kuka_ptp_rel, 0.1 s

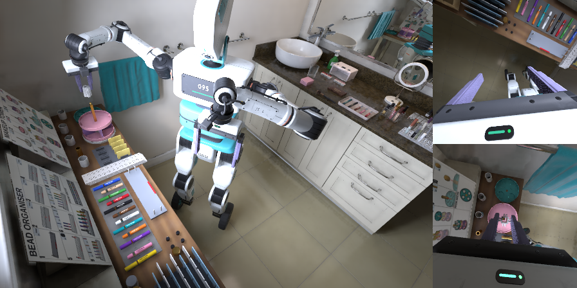R joints 58 112 -45 117 -89 110 126, 220 -576 294, -17 -29 -94, -87 50 0, 33. L joints 109 40 -80 103 111 -108 69, 407 167 354, 0 0 -100, 0 -100 0, 128. Torso joints 401. Base. Camera 973 330 961, -70 -21 -68, -37 92 10

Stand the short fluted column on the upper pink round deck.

R: PTP_REL {A1 0.05, A2 0.06, A3 0.05, A4 0.16, A5 0.09, A6 0.03, A7 0.13}
R: GRIP(0.0)
L: PTP_REL {A1 0.08, A2 0.16, A3 0.08, A4 0.22, A5 0.10, A6 -0.04, A7 0.10}
SET_base({forward -1.6, left 0.1, turn_left -0.34})
